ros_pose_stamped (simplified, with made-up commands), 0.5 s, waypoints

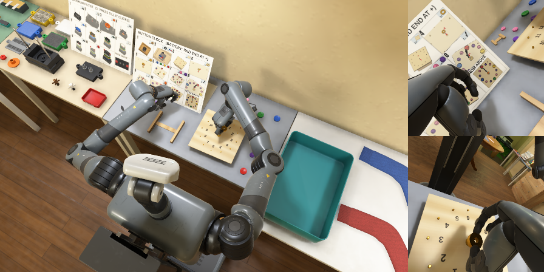R 537 38 93, 1 -2 -100, -91 42 -1, 11, tips 17 27 108, 25 64 109, 6 44 64, -13 42 57. L 529 331 109, 0 0 -100, -96 27 0, 12, tips 17 -27 107, 26 -66 109, 6 -44 75, -13 -40 67. Base. Camera -41 -221 1283, 38 24 -89, 48 -88 -4
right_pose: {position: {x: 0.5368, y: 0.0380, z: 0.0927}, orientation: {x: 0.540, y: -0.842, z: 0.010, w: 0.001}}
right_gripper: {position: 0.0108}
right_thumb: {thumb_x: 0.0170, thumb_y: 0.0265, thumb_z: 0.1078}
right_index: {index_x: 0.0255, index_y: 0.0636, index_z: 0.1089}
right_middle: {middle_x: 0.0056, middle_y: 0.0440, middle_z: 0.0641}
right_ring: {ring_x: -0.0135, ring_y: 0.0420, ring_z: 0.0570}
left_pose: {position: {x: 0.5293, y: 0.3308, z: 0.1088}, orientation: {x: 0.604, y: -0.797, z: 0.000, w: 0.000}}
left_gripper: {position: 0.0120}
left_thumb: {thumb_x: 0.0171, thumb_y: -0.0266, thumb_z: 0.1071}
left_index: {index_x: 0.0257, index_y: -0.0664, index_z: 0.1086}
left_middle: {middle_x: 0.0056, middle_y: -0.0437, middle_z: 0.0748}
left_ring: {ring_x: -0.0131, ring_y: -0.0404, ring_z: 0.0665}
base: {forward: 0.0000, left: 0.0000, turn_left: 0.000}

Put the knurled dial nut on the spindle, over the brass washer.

right_pose: {position: {x: 0.5264, y: 0.0497, z: 0.0818}, orientation: {x: 0.584, y: -0.812, z: 0.010, w: 0.002}}
right_gripper: {position: 0.0000}
right_thumb: {thumb_x: 0.0181, thumb_y: 0.0302, thumb_z: 0.1059}
right_index: {index_x: 0.0256, index_y: 0.0578, index_z: 0.1063}
right_middle: {middle_x: 0.0056, middle_y: 0.0440, middle_z: 0.0647}
right_ring: {ring_x: -0.0133, ring_y: 0.0417, ring_z: 0.0571}
left_pose: {position: {x: 0.5294, y: 0.3305, z: 0.1087}, orientation: {x: 0.604, y: -0.797, z: 0.000, w: 0.000}}
left_gripper: {position: 0.0118}
left_thumb: {thumb_x: 0.0171, thumb_y: -0.0265, thumb_z: 0.1071}
left_index: {index_x: 0.0259, index_y: -0.0665, index_z: 0.1087}
left_middle: {middle_x: 0.0056, middle_y: -0.0435, middle_z: 0.0751}
left_ring: {ring_x: -0.0132, ring_y: -0.0399, ring_z: 0.0667}
